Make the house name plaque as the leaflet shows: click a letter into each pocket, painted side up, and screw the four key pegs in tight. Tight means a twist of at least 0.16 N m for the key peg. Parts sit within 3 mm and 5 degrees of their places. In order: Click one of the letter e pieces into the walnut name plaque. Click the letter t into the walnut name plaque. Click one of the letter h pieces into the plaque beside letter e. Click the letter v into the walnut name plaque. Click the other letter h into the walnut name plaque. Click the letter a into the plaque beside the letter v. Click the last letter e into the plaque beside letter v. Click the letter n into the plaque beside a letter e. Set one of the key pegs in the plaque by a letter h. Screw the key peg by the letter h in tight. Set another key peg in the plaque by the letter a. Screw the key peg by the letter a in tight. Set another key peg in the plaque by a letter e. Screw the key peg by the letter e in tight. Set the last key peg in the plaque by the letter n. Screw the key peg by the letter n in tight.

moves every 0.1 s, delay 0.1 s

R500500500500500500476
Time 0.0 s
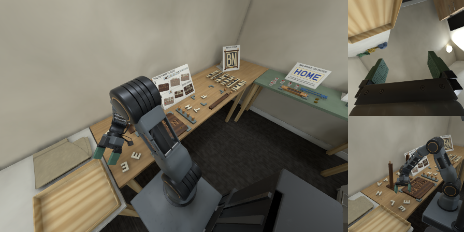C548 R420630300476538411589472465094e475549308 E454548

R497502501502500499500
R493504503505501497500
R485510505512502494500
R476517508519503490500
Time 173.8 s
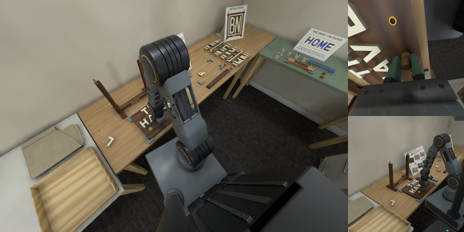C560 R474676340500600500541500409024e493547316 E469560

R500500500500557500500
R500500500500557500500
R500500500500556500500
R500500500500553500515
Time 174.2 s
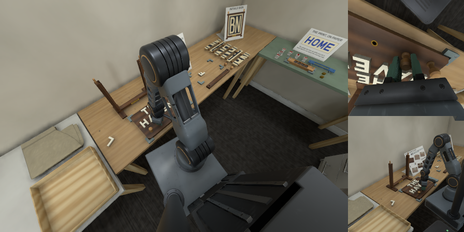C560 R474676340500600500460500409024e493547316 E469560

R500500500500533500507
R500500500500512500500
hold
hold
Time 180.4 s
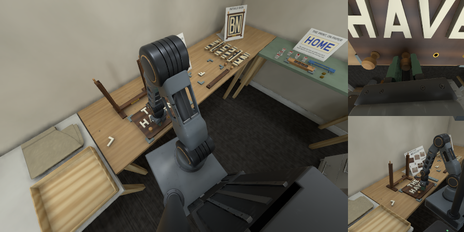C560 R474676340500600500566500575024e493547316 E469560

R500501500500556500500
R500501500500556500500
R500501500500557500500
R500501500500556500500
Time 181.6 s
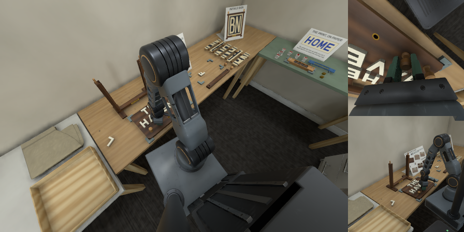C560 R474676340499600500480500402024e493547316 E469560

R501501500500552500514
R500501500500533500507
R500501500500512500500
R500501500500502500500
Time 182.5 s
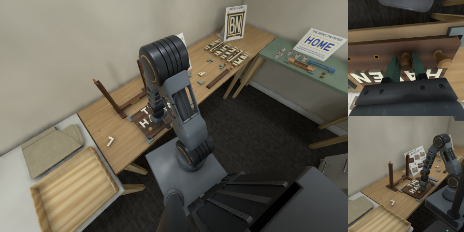C560 R474676340500600501435500424031e492547316 E469560

R500500500500453500500
R500500500500444500500
R500500500500444500500
R501500500500444500500
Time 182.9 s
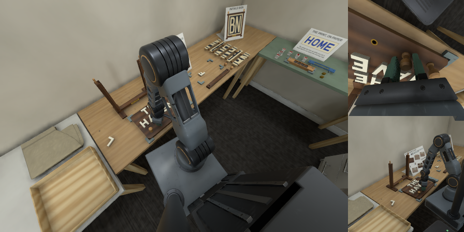C560 R474676340499600500494500400031e492547316 E469560

R501500500500444500500
R500500500500444500500
R500499500500443500500
R500499500500443500500
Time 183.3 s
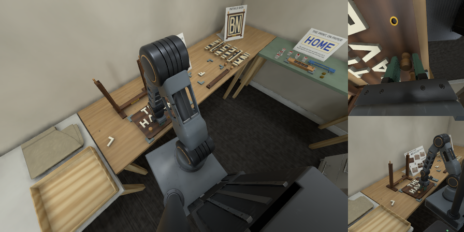C560 R474676340499600500577501436031e493547316 E469560

R500500500500444500500
R500500500500444500500
R500500500500444500500
R500500500500444500500
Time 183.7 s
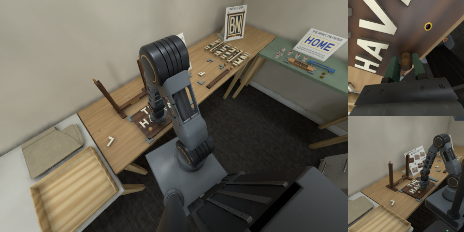C560 R474676340500600500599500514031e493547316 E469560

R500500500500443500500
R500500500500443500500
R500500500500444500500
R500500500500444500500
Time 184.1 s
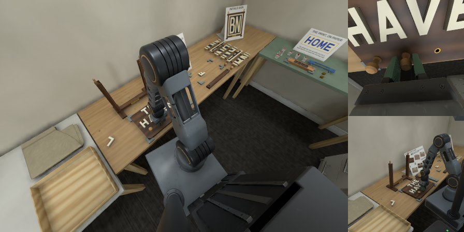C560 R474676340500600500556500583031e492547316 E469560

R500500500500444500500
R500500500501444500500
R500500500501443500500
R500499500500444500500
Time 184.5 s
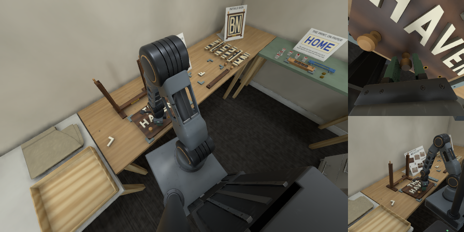C560 R474676340500600501486499599031e492547316 E469560

R500499500500444500500
R500500500500444500500
R500500500500444500500
R500500500500444500500
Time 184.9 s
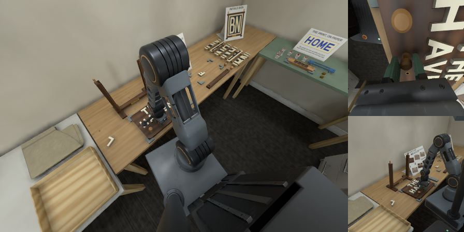C560 R474676340500600500412500547031e493547316 E469560

R500500500500444500500
R500500500500444500500
R500500500500448500500
R500500500500467500500
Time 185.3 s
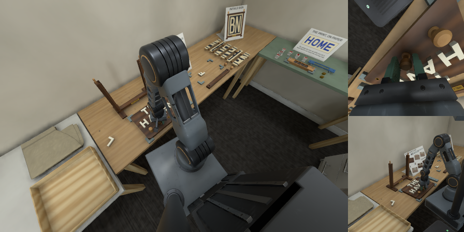C560 R474676340500600500403500477031e493547316 E469560

hold
R500500500500498500500
R500500500500500500469
hold
hold
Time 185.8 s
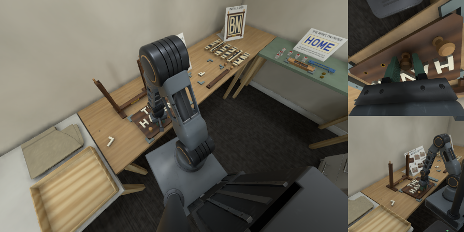C560 R474676340500600500409500458031e492547316 E469560

hold
hold
hold
R500500500500504500500
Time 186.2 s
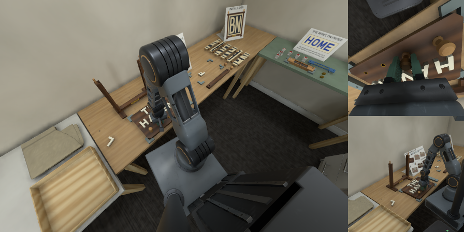C560 R474676340500600500409500458024e492547316 E469560

R500500500500523500500
R500500500500544500500
R500500500500555500500
R500500500500556500500
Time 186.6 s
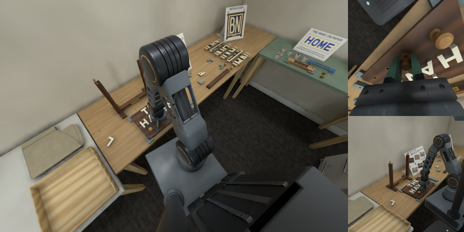C560 R474676340500600500400500500024e492547316 E469560

R500500500500556500500
R500500500500556500500
R500500500500557500500
R500500500500556500500
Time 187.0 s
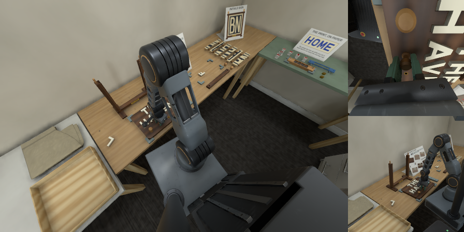C560 R474676340500600500426500567024e492547316 E469560

R500500500500556500500
R500500500500556500500
R500500500500557500500
R500500500500557500500
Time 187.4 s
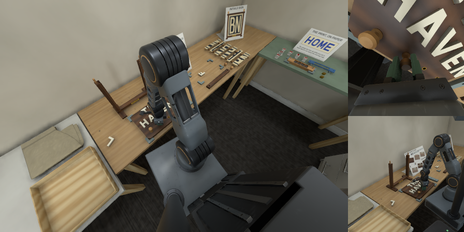C560 R474676340500600500510500599024e492547316 E469560

R500500500500556500500
R500500500500556500500
R500500500500556500500
R500500500500557500500
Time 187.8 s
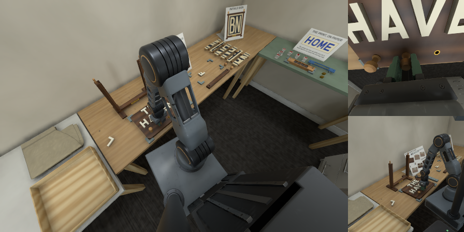C560 R474676340500600500574500567024e492547316 E469560

R500500500500557500500
R500500500500557500500
R500500500500556500500
R500500500500556500500
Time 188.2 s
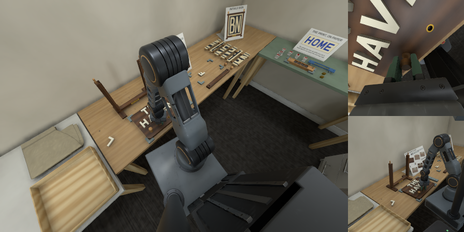C560 R474676340500600500599500490024e492547316 E469560

R500500500500557500500
R500500500500557500500
R500500500500556500500
R500500500500556500500
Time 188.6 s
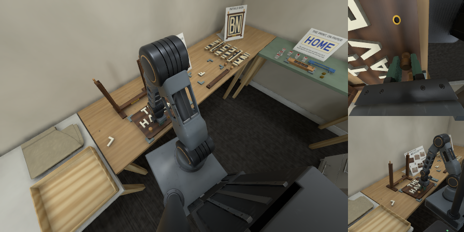C560 R474676340500600500550500413024e492547316 E469560

R500500500500556500500
R500500500500556500500
R500500500500557500500
R500500500500553500514
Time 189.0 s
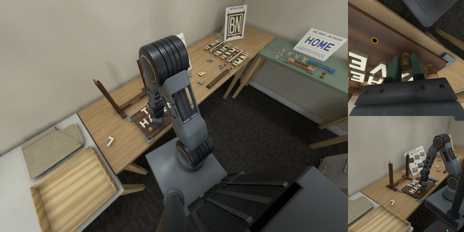C560 R474676340500600500470500405024e492547316 E469560

R500500500500533500508
R500500500500512500500
hold
hold
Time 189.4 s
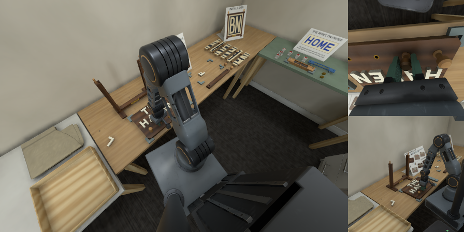C560 R474676340500600500434500425027e492547316 E469560

hold
hold
hold
R500500500500477500500
R500500500500454500500
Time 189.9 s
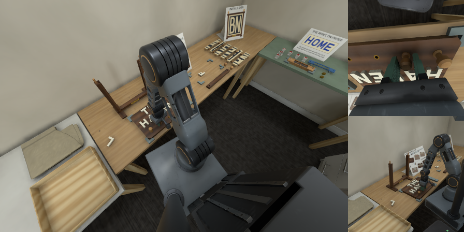C560 R474676340500600500444500417032e492547316 E469560

R500500500500444500500
R500500500500444500500
R500500500500444500500
R500500500500444500500
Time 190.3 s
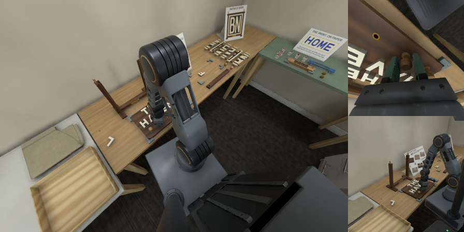C560 R474676340500600500524500403032e492547316 E469560

R501500500500443500500
R501500500500443500500
R500500500500444500500
R500500500500444500500
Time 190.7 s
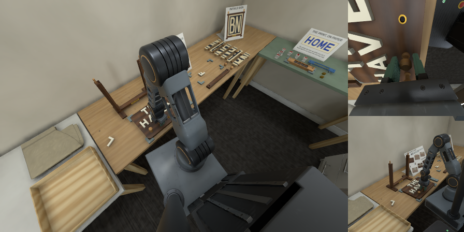C560 R474677340500600500588500453032e492547316 E469560

R500500500500444500500
R500499500500444500500
R500499500500444500500
R500500500500444500500
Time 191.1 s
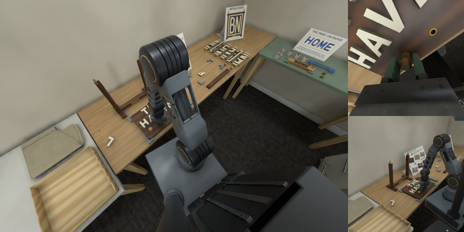C560 R474676340500600501597500524032e492547316 E469560

R500500500500444500500
R500500501500444500500
R500500500500444500500
R500500500500444499500
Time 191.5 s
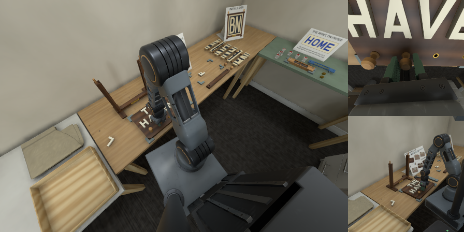C560 R474676340499600500539500592032e492547316 E469560

R500500500500443499500
R500500500500444500500
R500500500500444500500
R500500500500444500500
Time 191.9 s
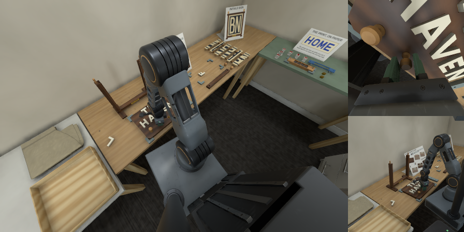C560 R474676340500600500458500591032e492547316 E469560

R500500500500444500500
R500500500500444500500
R500500500500444500500
R500500500500444500500
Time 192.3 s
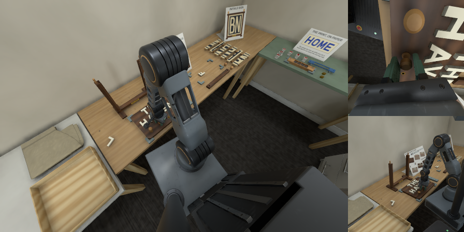C560 R474676340500600500404500530032e492547316 E469560

R500500500500443500500
R500500500500448500500
R500500500500467500500
hold
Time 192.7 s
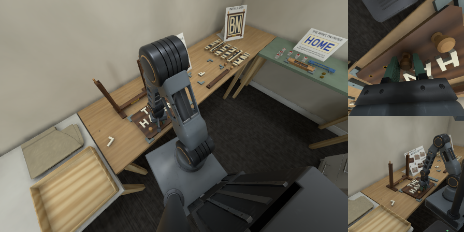C560 R474676340500600501407500464032e492547316 E469560

R501500500500498500500
R501500500500500500468
hold
hold
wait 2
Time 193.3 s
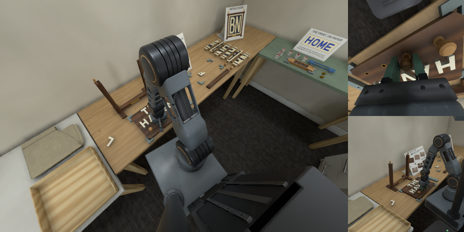C560 R474676340500600501409500460032e492547316 E469560

hold
hold
hold
R500500500500504500500
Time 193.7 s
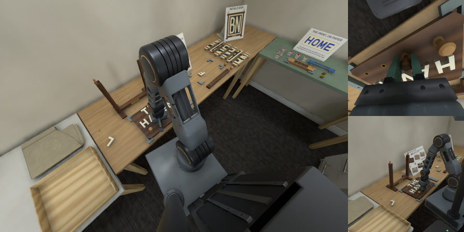C560 R474676340500600501409500460024e492547316 E469560

R500500500500522500500
R500500500500542500500
R500500500500552500500
R500500500500554500500
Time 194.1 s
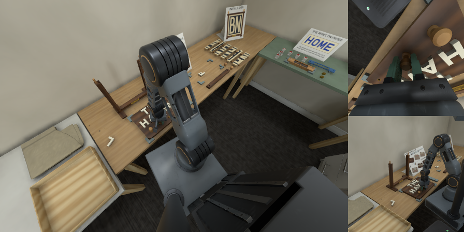C560 R474676340500600501401500510024e492547316 E469560

R500500500500554500500
R500500500500553500500
R500500500500553500500
R500500500500554500500
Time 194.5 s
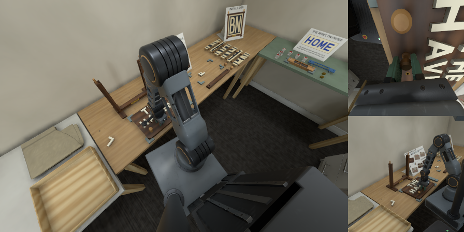C560 R474676340500600500438500578024e492547316 E469560

R500500500500554500500
R500500500500555500500
R500500500500555500500
R500500500500555500500
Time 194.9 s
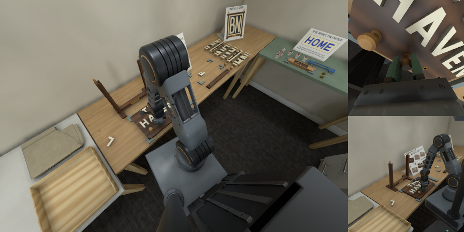C560 R474677340500600500512500599025e492547317 E469560

R500500500500555500500
R500500500500554500500
R500500500500549500500
R500500500500540500500
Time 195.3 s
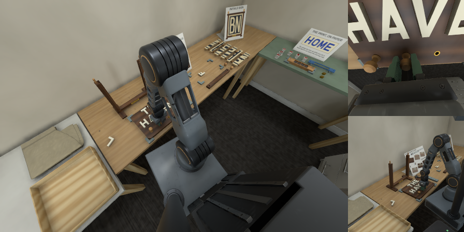C560 R474677340500600500577500564025e492547317 E469560

R500500499500524500500
hold
hold
R500500500
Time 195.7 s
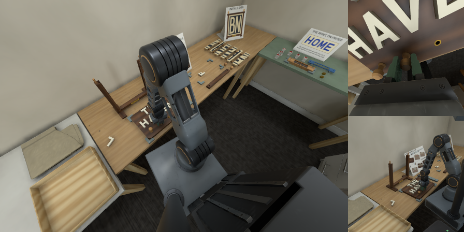C560 R474677340500600500588500547024e492547317 E469560

R500500500500501500515
R500500500500501500511
hold
hold
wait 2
